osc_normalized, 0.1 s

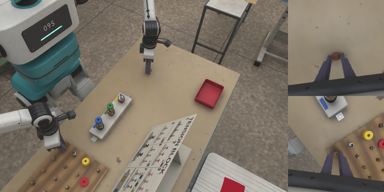R 349 -246 24, 0 0 -100, 80 -60 0, 18. L 383 317 4, 0 0 -100, 52 -86 1, 32. Base. Camera 801 -361 915, -30 48 -83, 82 58 3

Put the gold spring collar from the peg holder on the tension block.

[0.000, 0.000, 0.000, 0.000, 0.000, 0.000, 0.77, -0.036, 0.063, -0.007, 0.000, 0.000, 0.000, 0.50, 0.000, 0.000, 0.000]
